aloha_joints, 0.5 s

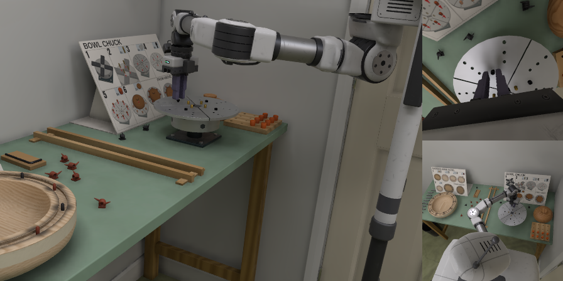R joints -47 95 89 95 -94 -91 147, 779 -4 128, 0 1 -100, -26 -96 -1, 15. Torso joints 676. Base. Camera 92 1239 468, 39 -86 -32, -90 -44 8
[-0.819, 1.651, 1.558, 1.654, -1.647, -1.580, 2.571, 0.14, 0.676, 0.000, 0.000, 0.000]

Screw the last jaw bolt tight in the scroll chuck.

[-0.820, 1.693, 1.595, 1.655, -1.684, -1.536, 1.355, 0.14, 0.673, 0.000, 0.000, 0.000]
